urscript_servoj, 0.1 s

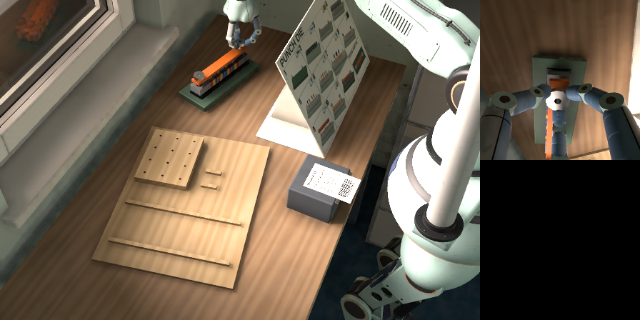R joints 6 66 48 0 62 -162, 675 -73 100, -1 0 -100, -91 41 1, 23, tips 0 -21 147, 15 8 146, -18 9 147. Torso joints 322. Base. Camera -207 958 1149, 43 -50 -75, -75 -66 1
servoj([0.1077, 1.1571, 0.8414, 0.0080, 1.0880, -2.8268])
rq_move(214)
set_thumb([0.000, -0.021, 0.147])
set_index([0.015, 0.008, 0.146])
set_middle([-0.018, 0.009, 0.147])
set_torso([0.322])
set_base([0.000, 0.000, 0.0000])

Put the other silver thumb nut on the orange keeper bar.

servoj([0.1101, 1.1668, 0.8217, 0.0070, 1.0981, -2.8282])
rq_move(241)
set_thumb([0.000, -0.008, 0.142])
set_index([0.006, 0.000, 0.141])
set_middle([-0.006, -0.001, 0.140])
set_base([0.000, 0.000, -0.0002])
